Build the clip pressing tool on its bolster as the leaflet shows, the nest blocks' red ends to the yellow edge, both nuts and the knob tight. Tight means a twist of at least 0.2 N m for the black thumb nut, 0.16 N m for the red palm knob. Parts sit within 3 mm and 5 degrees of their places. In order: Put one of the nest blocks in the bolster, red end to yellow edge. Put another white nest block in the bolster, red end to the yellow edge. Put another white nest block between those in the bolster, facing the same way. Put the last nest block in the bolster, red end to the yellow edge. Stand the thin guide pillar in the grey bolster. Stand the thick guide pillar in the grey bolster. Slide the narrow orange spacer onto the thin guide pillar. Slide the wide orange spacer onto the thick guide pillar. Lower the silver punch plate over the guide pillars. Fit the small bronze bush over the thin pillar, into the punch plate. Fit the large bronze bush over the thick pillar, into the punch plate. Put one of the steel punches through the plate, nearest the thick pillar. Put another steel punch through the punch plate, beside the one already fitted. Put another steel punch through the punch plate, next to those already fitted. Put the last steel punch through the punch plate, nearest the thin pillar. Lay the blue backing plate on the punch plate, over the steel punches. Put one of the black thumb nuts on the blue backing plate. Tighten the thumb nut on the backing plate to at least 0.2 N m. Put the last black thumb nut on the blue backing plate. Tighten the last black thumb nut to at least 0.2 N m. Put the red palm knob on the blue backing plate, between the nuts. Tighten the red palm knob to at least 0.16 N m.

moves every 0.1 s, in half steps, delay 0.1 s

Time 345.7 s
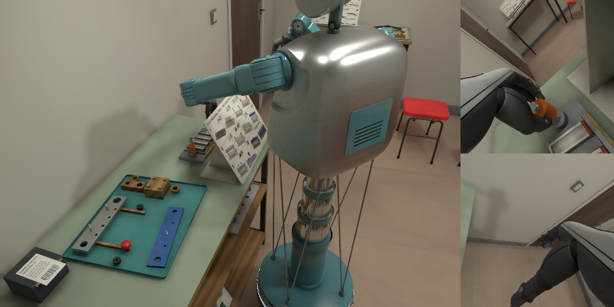C534 R555637651499600500450500586096t515488623i521606624m504606625e621636616 L471696622499600501465501406029t515476624i524432625m506431626e467621534

L500528500
L500514500
hold
hold
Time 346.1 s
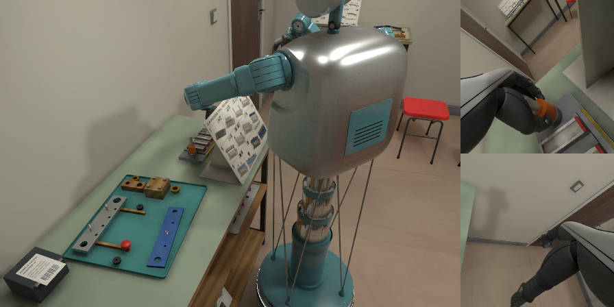C534 R555637651499600500450500586096t515488623i521606624m504606625e621636616 L471702622499600501465501406029t515476624i524432625m506431626e470625535

L500500500t499492498i499503499m500505498
Lt500497500i500501500m500502500
Lt500501500i500499500m500499500
Lt500501500i500499500m500499500
Lt500502500i500498500m500498500
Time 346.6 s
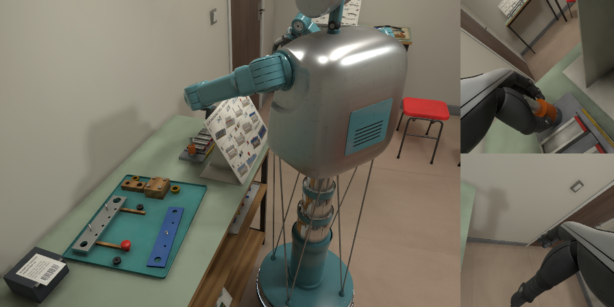C534 R555637651499600500450500586096t515488623i521606624m504606625e621636616 L471702622499600501465501406031t515477625i524432625m506430626e470625535

Lt500502500i500497500m500498500
Lt500505500i500494500m500494500
Lt500507499i500493500m500493499
Li500494500
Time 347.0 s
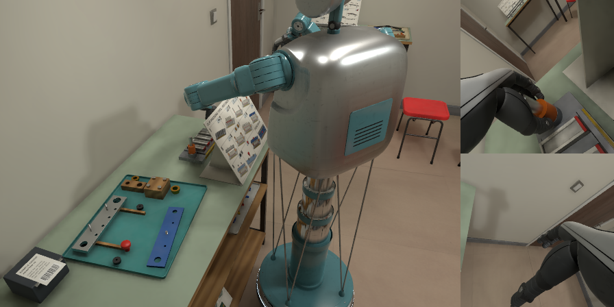C534 R555637651499600500450500586096t515488623i521606624m504606625e621636616 L471702622499600501465501406037t515480625i524428625m506427626e470625535

Lt500503500
L500496500
L500474500
L500448500
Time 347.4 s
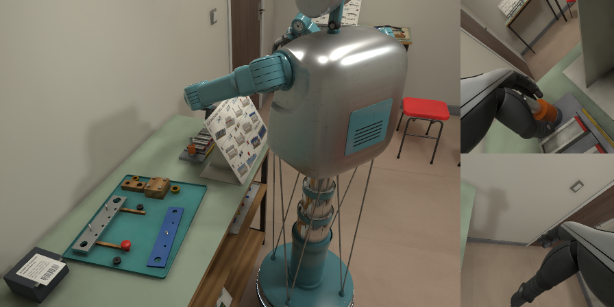C534 R555637651499600500450500586096t515488623i521606624m504606625e621636616 L471702622499600501465501406048t515485624i524422625m506422625e470625535

L501430502
L502422499500498500500
L507416483500494500500e458442469
L516410461499488498500
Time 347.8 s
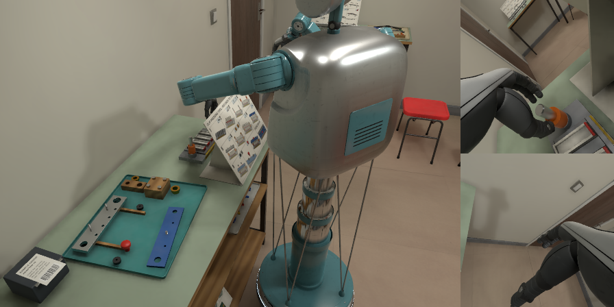C534 R555637651499600500450500586096t515488623i521606624m504606625e621636616 L471688622499600501465501406048t515485624i524422625m506422625e464618532

L524406441499480498500
L529404425499476498500
L533402417499474498500
L536404417498472497500
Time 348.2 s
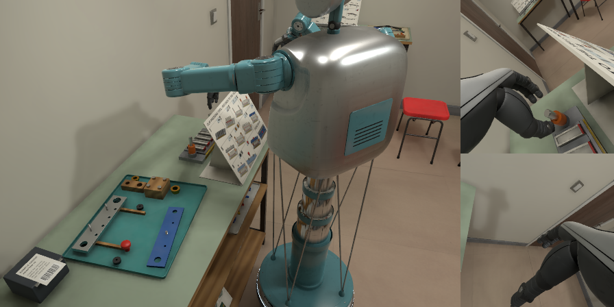C534 R555637651499600500450500586096t515488623i521606624m504606625e621636616 L476668611499600501478501402048t515485624i524422625m506422625e453604518

L537404419498472497500
L538408423499474498500
L530426436497480500500
L520450453497486500500
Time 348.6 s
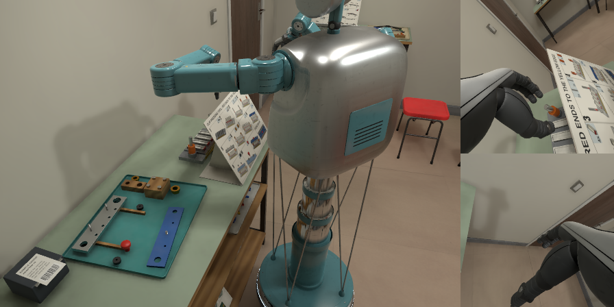C534 R555637651499600500450500586096t515488623i521606624m504606625e621636616 L484648593500600502498502400048t515485624i524422625m506422625e449596503

L510474476497492500500
hold
hold
hold
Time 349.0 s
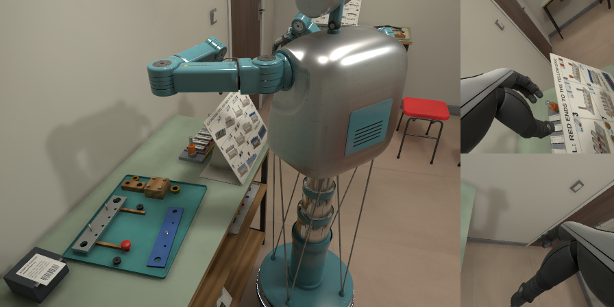C534 R555637651499600500450500586096t515488623i521606624m504606625e621636616 L486641587500600500505500400048t515485624i524422625m506422625e449593500

hold
hold
B495505497
B487514493
B478524489
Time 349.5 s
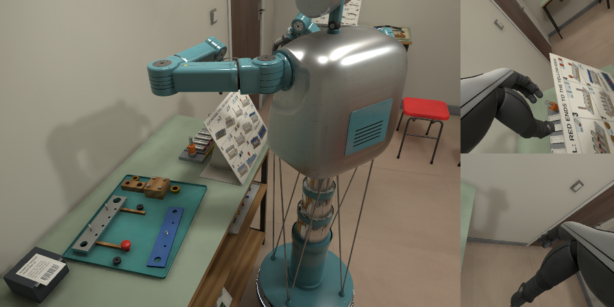C534 R556638651499600500450500587096t515488623i521606624m504606625e621636615 L486641587500600500505500400048t515485624i524422625m506422625e448593499

B470533485
B464539482
B460543480
B460544479
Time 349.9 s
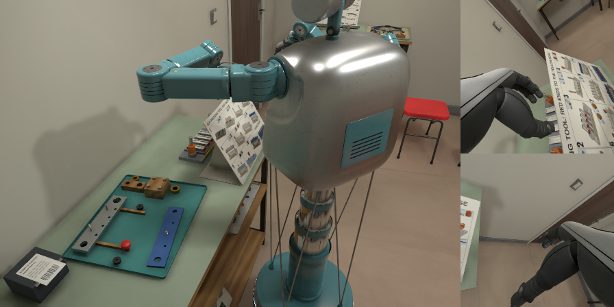C534 R556637634499600500454500589096t515488623i521606624m504606625e619636595 L484641573500600500500500400048t515485624i524422625m506422625e442593488

B461543479
B464539481
B470533484
B478525488
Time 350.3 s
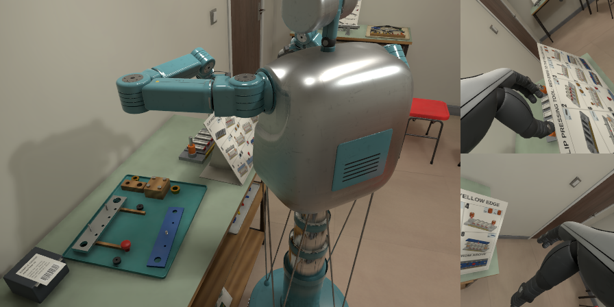C534 R555637607499600500460499592096t515488623i521606624m504606625e616636563 L479641552500600500493500400048t515485624i524422625m506422625e430593469

B486515493
B494506497
B494505497
B486511493
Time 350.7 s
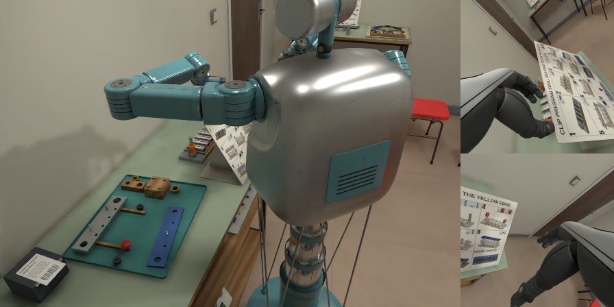C534 R554637600500600500462499593096t515488623i521606624m504606625e614636557 L477641546500600500491500400048t515485624i524422625m506422625e428593466

B475521489
B465529485
B458535481
B455538479
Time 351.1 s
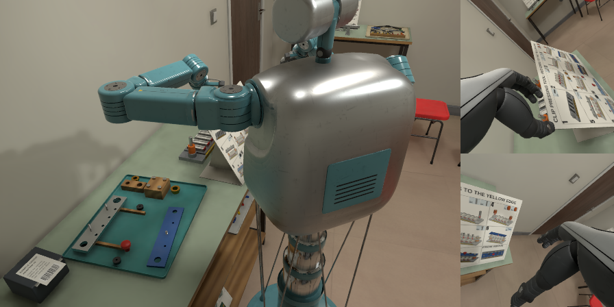C534 R555637589499600500465500594096t515488623i521606624m504606625e613636543 L476641537500600500488500401048t515485624i524422625m506422625e424593458

B455539479
B456537480
B460534482
B466528484
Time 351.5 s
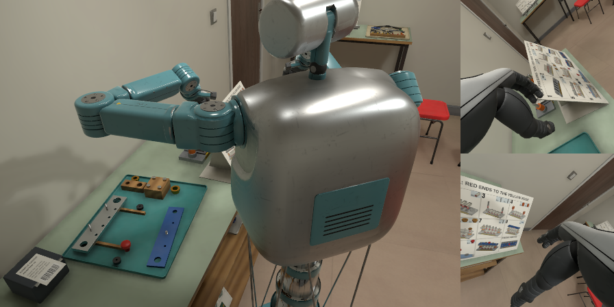C534 R554637561499600500472500596096t515488623i521606624m504606625e609636508 L472641515500600500481500402048t515485624i524422625m506422625e414593438

B475521488
B485513493
hold
hold
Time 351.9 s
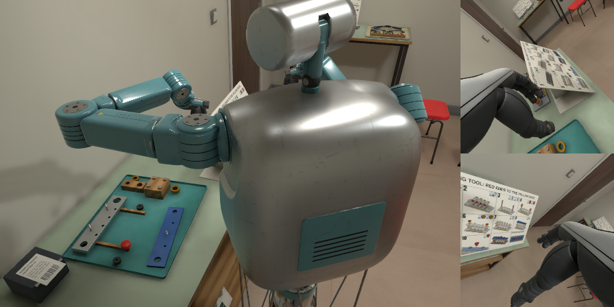C534 R553637549500600501475499597096t515488623i521606624m504606625e607636498 L469641505500600500478500402048t515485624i524422625m506422625e410593432

hold
hold
hold
hold
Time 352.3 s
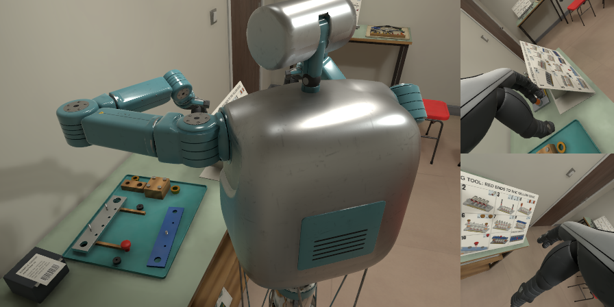C534 R553637550499600500475500597096t515488623i521606624m504606625e607636498 L470641507500600500478500402048t515485624i524422625m506422625e410593433

hold
hold
R500504500 L500504500
R500512500e497516500 L500512500e499528502
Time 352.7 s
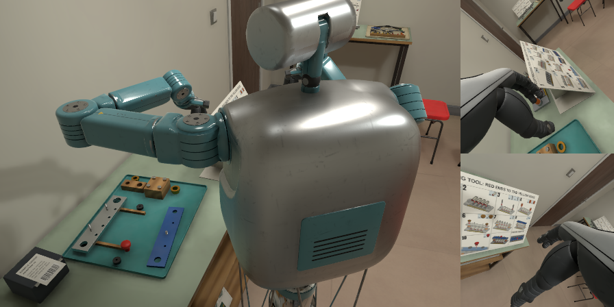C534 R553637550499600500475500597096t515488623i521606624m504606625e607636498 L470641506500600500478500402048t515485624i524422625m506422625e410593433

R500526500e494530501 L500526500e500550503
R499538502e493542502 L500538500e499562504
R499546502e496548502 L499546502e499564504
R500554500e497556500 L500556500e499570504
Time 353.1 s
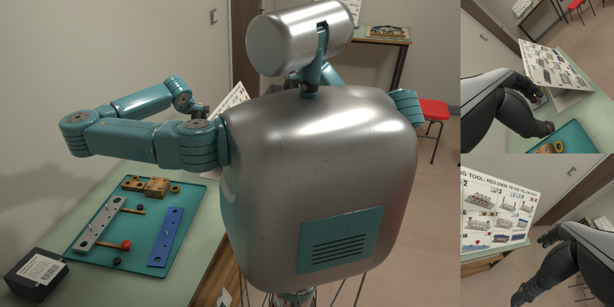C534 R553643550499600500475500597096t515488623i521606624m504606625e606642498 L470646506500600500478500402048t515485624i524422625m506422625e410602433

R500552500e497554500 L500552500500500500500e499566504
R500546500e495550503 L500544500e499560504
R500542500e495546506 L500542500e498554506
R500542500e495548506 L500544500e498554506
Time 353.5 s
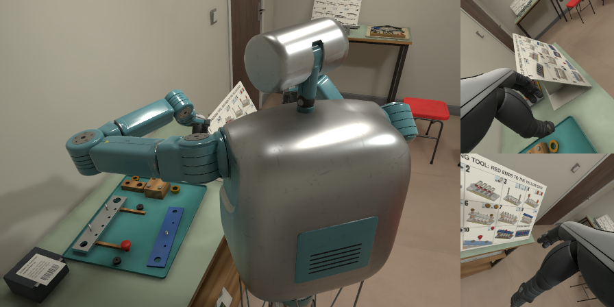C534 R553654550499600500475500597096t515488623i521606624m504606625e606654498 L469657506500600500478500402048t515485624i524422625m506422625e410616434

R500542500e495548506 L500544500e498556506
R500544500e497548507 L500544500e498556506
R500546500498500499500e497550507 L499544502e498556506
R500544500e495548506 L500544500e498556506
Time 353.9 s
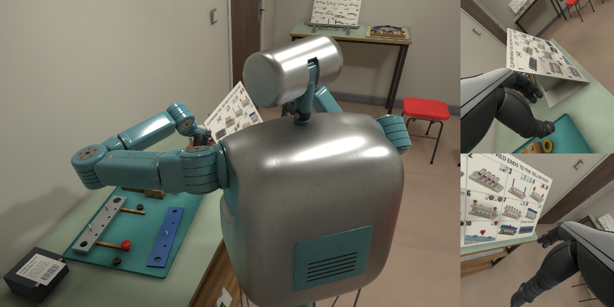C534 R553663550499600500475500597096t515488623i521606624m504606625e605664499 L469667506500600500478500402048t515485624i524422625m506422625e409628435

R499542502e495546506 L500542500e498554506
R500540500e497546507 L500540500e498550506
R500540500e497548507 L500540500e498552509
R500540500e498546509 L500540500e498554509
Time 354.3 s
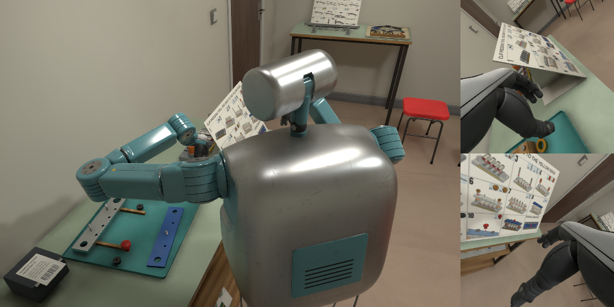C534 R553672550500600500475500597096t515488623i521606624m504606625e604675501 L469676506500600500478500402048t515485624i524422625m506422625e409640436

R500540500e507542511 L500540500e499556507
R501536498e513536516 L500536500e498554509
R501526498502500501500e511530522 L501528498e498550512
R500514500e508518516 L501516498e500538510
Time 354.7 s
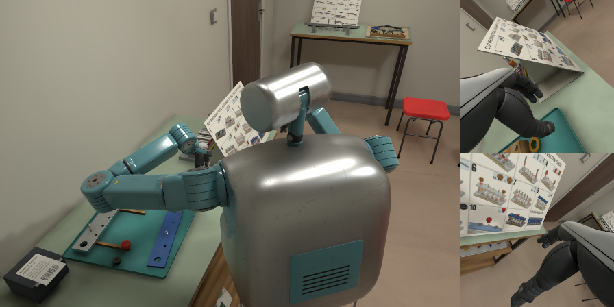C534 R553681549500600500475500597096t515488623i521606624m504606625e605684503 L469684506500600500478500402048t515485624i524422625m506422625e408651437

R500504500 Le502520504
hold
hold
hold
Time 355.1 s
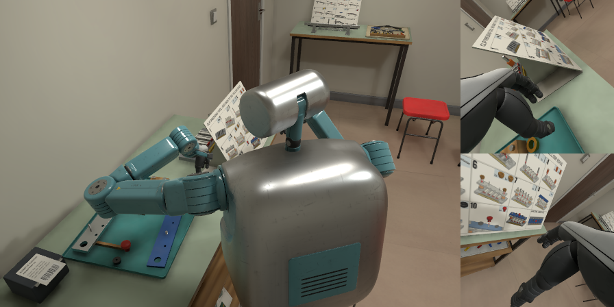C534 R553682549499600501475499597096t515488623i521606624m504606625e606686506 L470686506500600500478500402048t515485624i524422625m506422625e408656438

hold
L476508488500514500500t500504500i500495500m500496500
L448514476500530500500t500510500i500490500m500490500
L416520464500544500500t500509500
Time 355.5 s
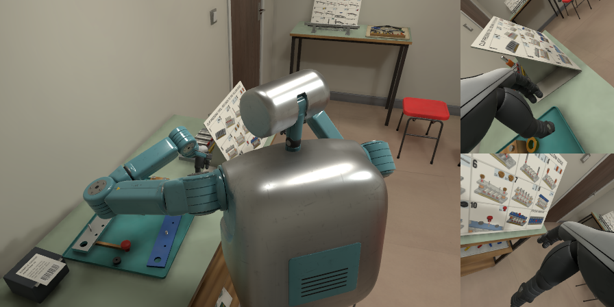C534 R553682550499600500475499597096t515488623i521606624m504606625e606686505 L468687505500600500474500403050t515486624i524421625m506421625e407656435

L400522459500552500500
L393522458500554500500
L393522461500556500500
L390524461500558500500
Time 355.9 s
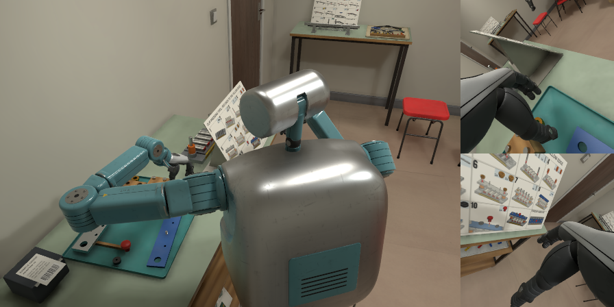C534 R553682549499600500475499597096t515488623i521606624m504606625e606686505 L448691497499600500442499418067t515494624i524412625m506412625e403644413

L386524457500562500500
L383524455500564500500
L381526456500564500500
L383530455497564500500
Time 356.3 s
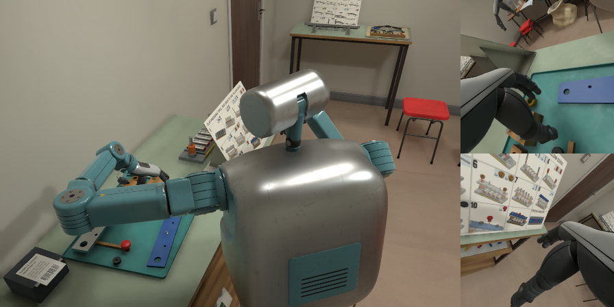C534 R553682549499600500475499597096t515488623i521606624m504606625e606686505 L423696488500600501413500451068t515495624i524412625m506412625e404641409

L384532453496564502500
L384530453498562503500
L387528456498562503500e508530570
L406522464498552503500
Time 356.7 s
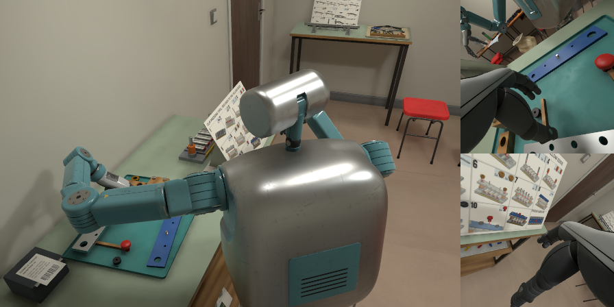C534 R553682549499600500475499597096t515488623i521606624m504606625e606686505 L398702478500600501400501494068t515495624i524412625m506412625e404649418

L432516473498540503500
L460510483496524502500
hold
L499500502498504503500
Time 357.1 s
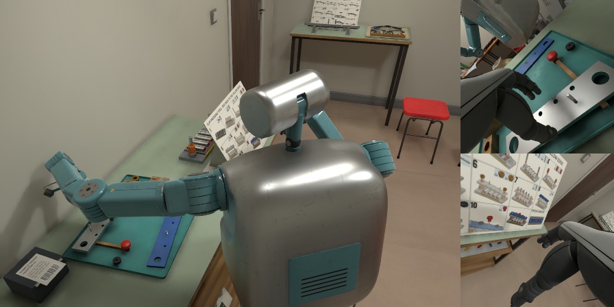C534 R553682549499600500475499597096t515488623i521606624m504606625e606686506 L382706472501600501403501523068t515495624i524412625m506412625e405652431

hold
L500500500
L498512499
L498526499
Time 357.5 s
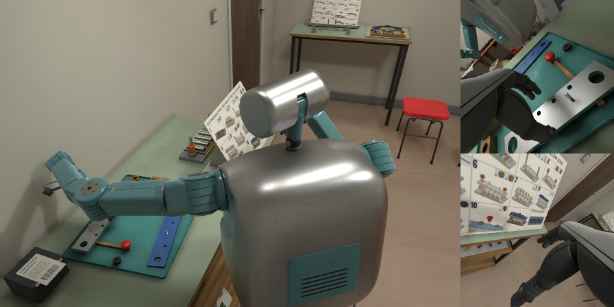C534 R553682549499600500475499597096t515488623i521606624m504606625e606686506 L382706472500600500403500524068t515495624i524412625m506412625e405652431

L499532502
L500530500
L500518500
L500506500
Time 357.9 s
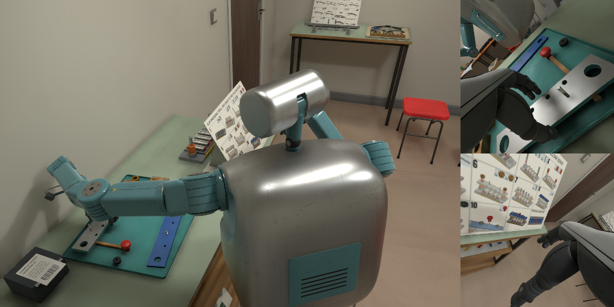C534 R553682549499600500475500597096t515488623i521606624m504606625e606686505 L382712472500600500403500524068t515495624i524412625m506412625e406654433

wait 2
Lt500498500i500502500m500501500
Lt500494500i500506500m500505500
Li500506500
Lt500495500i500506500m500505500
